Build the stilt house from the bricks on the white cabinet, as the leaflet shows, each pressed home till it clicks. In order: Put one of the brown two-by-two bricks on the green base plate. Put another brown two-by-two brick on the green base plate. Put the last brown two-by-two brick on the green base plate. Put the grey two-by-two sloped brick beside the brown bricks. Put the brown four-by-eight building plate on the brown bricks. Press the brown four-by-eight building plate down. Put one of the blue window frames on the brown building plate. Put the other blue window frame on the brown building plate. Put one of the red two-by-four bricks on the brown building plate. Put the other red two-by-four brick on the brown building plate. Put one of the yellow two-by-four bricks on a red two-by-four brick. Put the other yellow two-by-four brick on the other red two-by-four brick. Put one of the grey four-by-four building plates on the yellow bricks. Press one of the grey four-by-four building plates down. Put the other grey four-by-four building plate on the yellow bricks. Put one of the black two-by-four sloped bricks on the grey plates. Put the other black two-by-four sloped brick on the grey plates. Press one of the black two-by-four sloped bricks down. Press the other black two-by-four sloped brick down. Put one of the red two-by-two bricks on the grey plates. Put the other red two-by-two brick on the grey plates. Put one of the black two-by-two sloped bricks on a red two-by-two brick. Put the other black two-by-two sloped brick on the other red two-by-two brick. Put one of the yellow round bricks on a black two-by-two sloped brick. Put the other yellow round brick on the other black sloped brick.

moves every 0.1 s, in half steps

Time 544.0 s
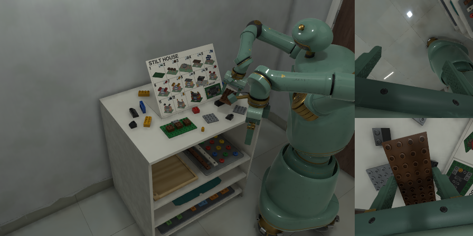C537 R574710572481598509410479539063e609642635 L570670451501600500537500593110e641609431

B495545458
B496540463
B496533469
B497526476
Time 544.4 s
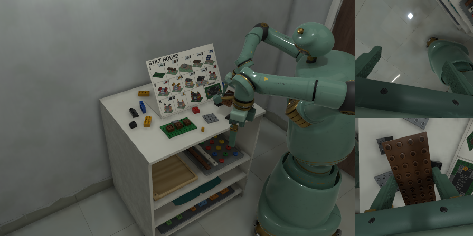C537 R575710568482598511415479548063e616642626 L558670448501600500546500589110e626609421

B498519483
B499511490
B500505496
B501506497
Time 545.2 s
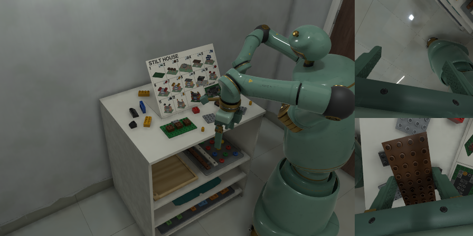C537 R570710563483598512418479554063e616642619 L546670445500600500551500586110e612609413

B510543477
B512549474
B513554471
B514559469
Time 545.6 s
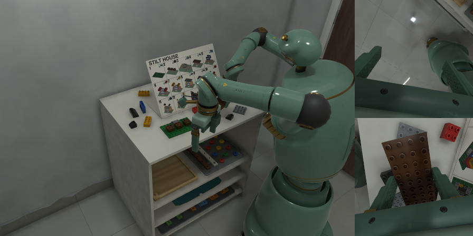C537 R560710556484598513423479560063e610642609 L526670440500600500558500582110e591609404

B515563467
B516566465
B517569464
B517570463
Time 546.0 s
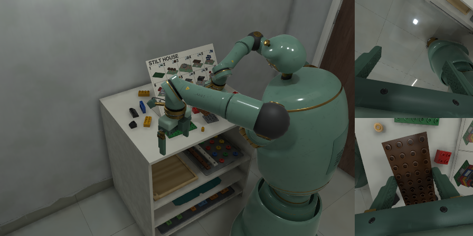C537 R545710547485598515429479567063e601642595 L500670435500600500566500575110e562609393

B517571463
B517571463
B517569463
B516566465
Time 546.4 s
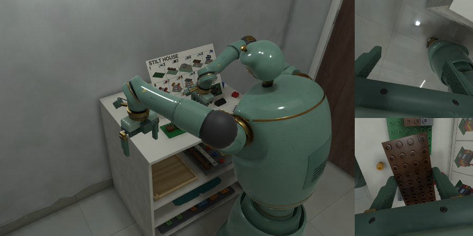C537 R529710540487598516437479575063e590642581 L472670433500600500574500568110e529609385

B516564466
B515560469
B513556471
B511550474
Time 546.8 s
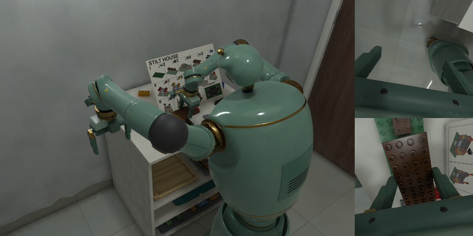C537 R515710535489598517444479580063e579642570 L449670434500600500579500561110e500609380

B510544477
B509537480
B507530484
B505523488
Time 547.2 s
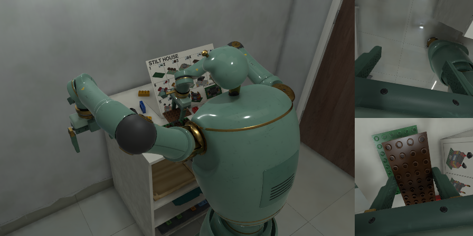C537 R507710533490598518448479583063e572642564 L436670435501600500582500557110e482609379

B503515492
B502507496
hold
hold
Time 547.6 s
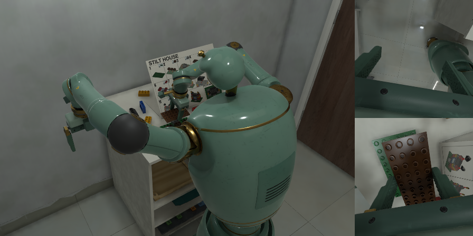C537 R505710533490598518449479583063e570642562 L432670436500600500583500556110e477609379

hold
hold
hold
R506516513
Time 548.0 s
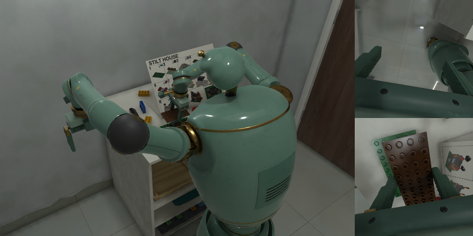C537 R505710533490598518449479583063e570642563 L432670436500600500583500556110e477609379

R510530522500502500500
R511536519
R505530506
R500516500
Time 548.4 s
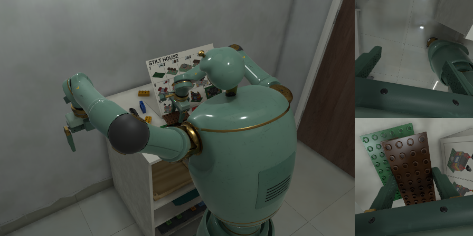C537 R506717536490598518450479584063e571646564 L432670436500600500583500556110e477609379

hold
R502500499
R502500499
hold
hold
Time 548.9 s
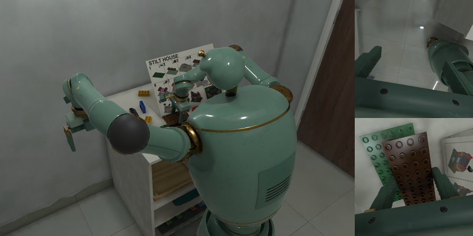C537 R506718536490598518450479584063e571647565 L432670436500600500583500556110e477609379

R511504484
R519510470
R517514470
R512518482
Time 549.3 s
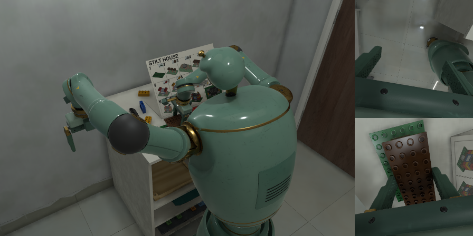C537 R509720532490598518450479584063e570648564 L432670436500600500583500556110e477609379

R505516491
R503510497
R502504499
R502502499
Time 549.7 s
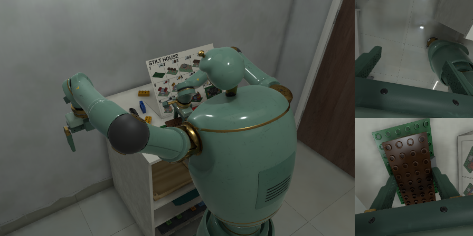C537 R510722531490598518450479584063e570649564 L432670436500600500583500556110e477609379

R499502503
R498500505
R498500505
R498500505499500498500
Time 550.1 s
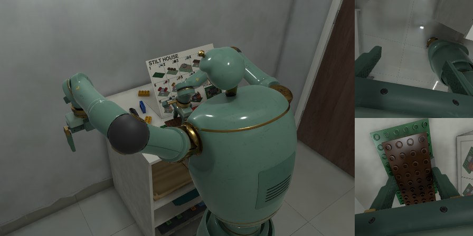C537 R509722531490598518450479584063e570649564 L432670436500600500583500556110e477609379

R497502503494500496500
R497504503488500492500
R499506503483500490500
R499506503480500489500
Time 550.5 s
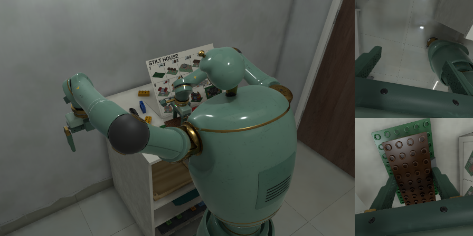C537 R509723532495599510449489585063e571651565 L432670436500600500583500556110e477609379

R501512502483500490500
R501518502488500492500
R500524500494500496500
R500530500
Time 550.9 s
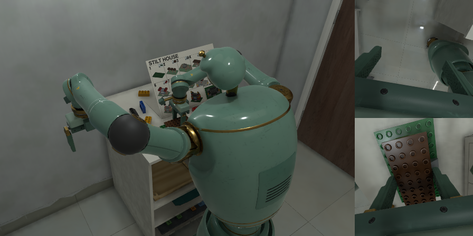C537 R509724532500600501449500586064e571654566 L432670435500600500583500556110e477609379

R503528501
R503520501
R503510501
R503500501
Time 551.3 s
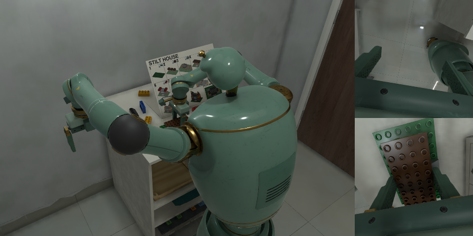C537 R509724532500600501449499586063e571654566 L432670435500600500583500556110e477609379

R502498499
R502498499
hold
R502498499
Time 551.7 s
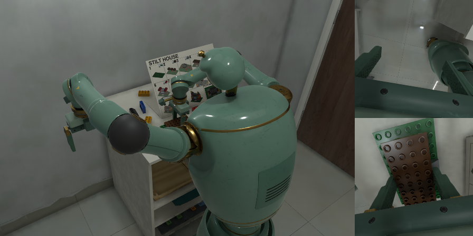C537 R509724532500600500448500586063e571654566 L432670436500600500583500556110e477609379

R502498499500500500514
R502498499500500500510
hold
hold
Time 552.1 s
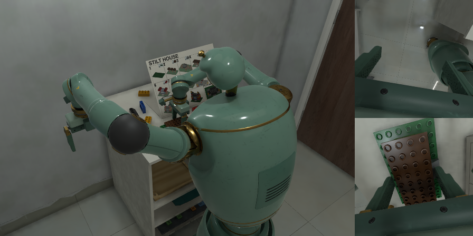C537 R509724532500600500448500586073e571654566 L432670436500600500583500556110e477609379

R500496500
R500484500
R500470500
R499472503
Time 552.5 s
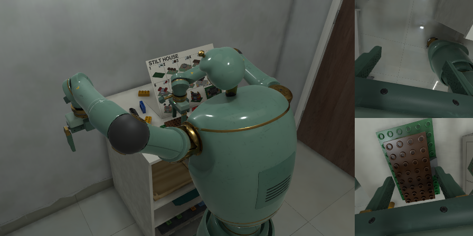C537 R509721532500600500448500586073e572652566 L432670436500600500583500556110e477609379

R498482505500500500460
R496496506500500500460
R496506506500500500460
R497512503500500500479
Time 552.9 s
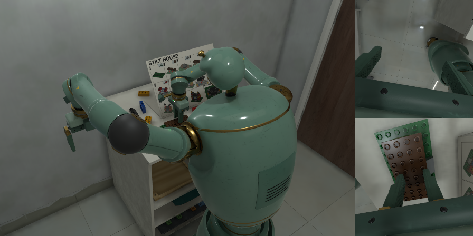C537 R508720534500600500448500586023e572651566 L432670436500600500583500556110e477609379

R499514503
R500520500496500500500
R501526497491500500500
R501536497489500500500
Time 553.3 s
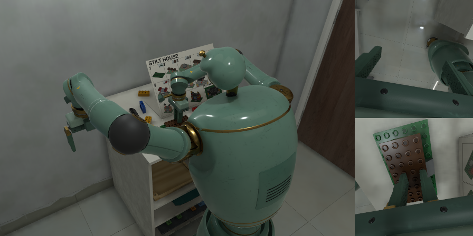C537 R508721534500600497448502586022e572653566 L433670436500600500583500556110e477609379

R501542497490500498500
R501540497496500491500
R501540497504500485500
R501540497512498492500
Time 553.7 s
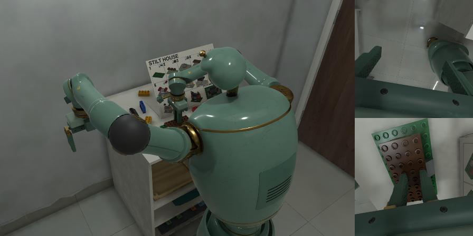C537 R508721534504600501449502586022e570652565 L433670435500600500583500556110e477609379

R497502503500500500500 L497502503
R497502503493500499500
hold
hold
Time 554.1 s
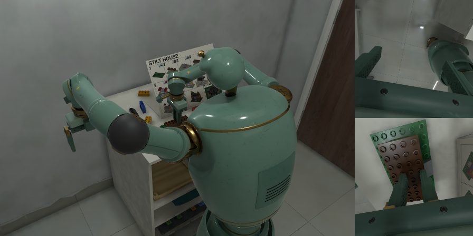C537 R507721534504600500449502586023e569652565 L432670436500600500583500556110e477609379

hold
hold
R514476511499508498500 L500500500
R528454523501520497500
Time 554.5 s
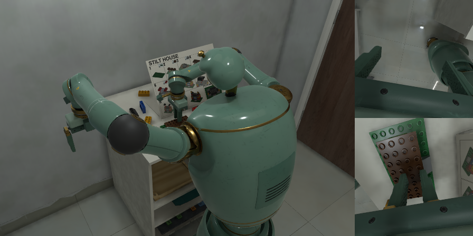C537 R509718536505600499452503588022e570651565 L432670436500600500583500556110e477609379

R540450537501538497500
R547466542503554497540
R552476549502564495540
R554480548502564495540
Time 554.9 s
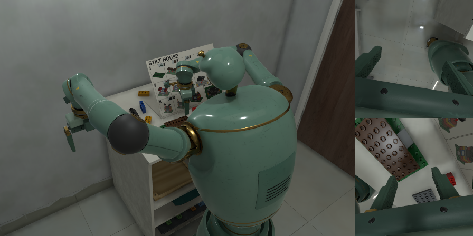C537 R519711545506600498490502599073e582647569 L432670436500600500583500556110e477609379

R554480548499564494520
R552480549499564494500
R552480549499564494500
R552482547499564494500
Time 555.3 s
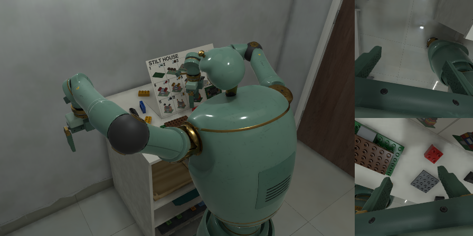C537 R530707555509599494536502593082e594646572 L432670436500600500583500556110e477609379

R552482547499564494500
R552482547499562494500
R554480548498562496500
R554480548498564496500
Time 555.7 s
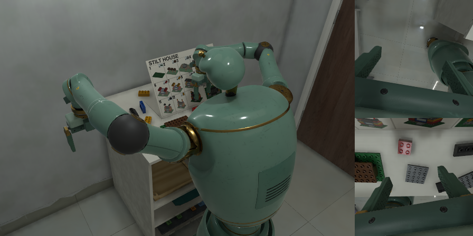C537 R539704564508599490570502572082e607646573 L432670436500600500583500556110e477609379

R552482547498564495500
R549482546496562495500
R551482545497562497500
R552480547497562497500
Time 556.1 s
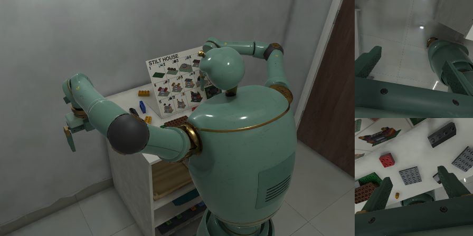C537 R551700575503599483596501527082e619647572 L432670436500600500583500556110e477609379

R550480548497564497500
R548480549495564498500
R550482548496562500500
R550482548496562500500
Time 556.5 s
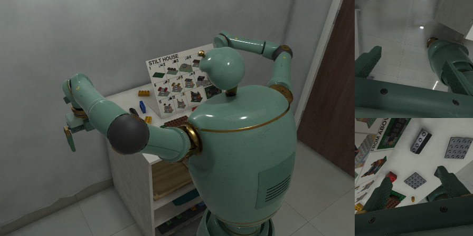C537 R561696585495598480598501481082e630649569 L432670436500600500583500556110e477609379

R550482548496564500500
R549482551496564500500
R549482551496562502500
R547480551496562502500
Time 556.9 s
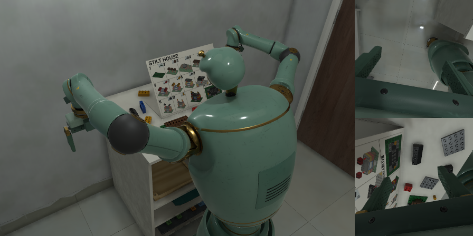C537 R571692596485597481579500439082e638651566 L432670436500600500583500556110e477609379

R545484552496564502500
R543492557498560501500
R534512572499542503500
R520532585501522502500
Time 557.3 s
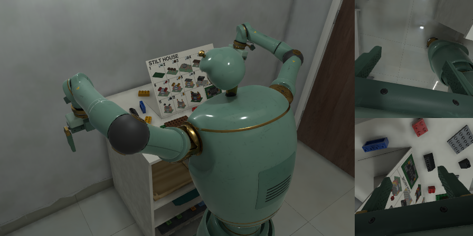C537 R579692610477596486552500415082e641652565 L432670436500600500583500556110e477609379

R494556584500508500500
R472570576
R462578567
R462578558
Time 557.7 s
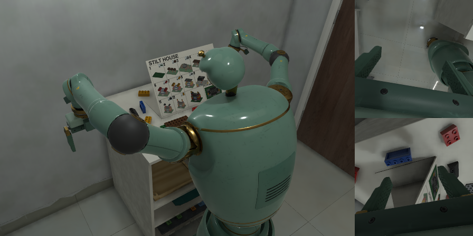C537 R574707625477596485550499413082e628656571 L432670436500600500583500556110e477609379

R470572542
R479558527
R490534511
hold
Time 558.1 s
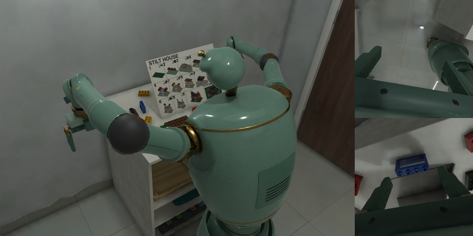C537 R571717630477596486550499414082e618661573 L432670436500600500583500556110e477609379

hold
hold
R496512500
R494526501502502499500
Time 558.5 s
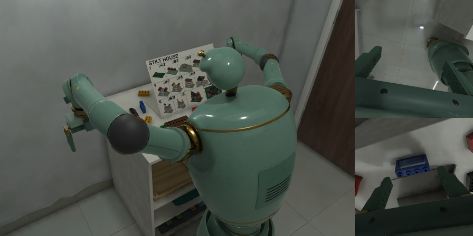C537 R570719630477596486550500414082e618662573 L432670436500600500583500556110e477609379

R494532501
R500530500
R500522500
R502516499
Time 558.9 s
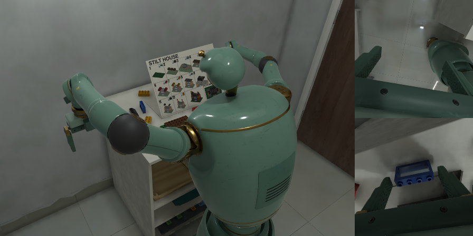C537 R570724630478597487550500413082e617665574 L432670436500600500583500556110e477609379

hold
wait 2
R500498500500500500460
R500500500500500500460
R499500498500500500460
